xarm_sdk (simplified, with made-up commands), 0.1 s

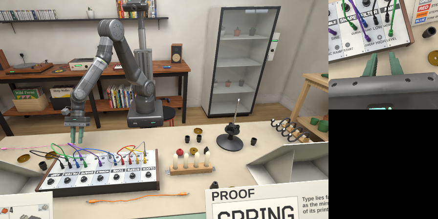R 478 -320 121, 53 -6 -85, -13 -99 -1, 26. Base. Camera 1167 92 668, -87 4 -49, 5 100 -2
arm.set_servo_cartesian([477.9, -319.5, 121.3, -179.2, -32.1, -7.7])
arm.set_gripper_position(202)
base.move(0.0, 0.0, 0.0)

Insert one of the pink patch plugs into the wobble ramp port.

arm.set_servo_cartesian([450.4, -351.2, 110.2, -179.6, -21.2, -16.6])
base.move(0.0, -0.2, 0.0)
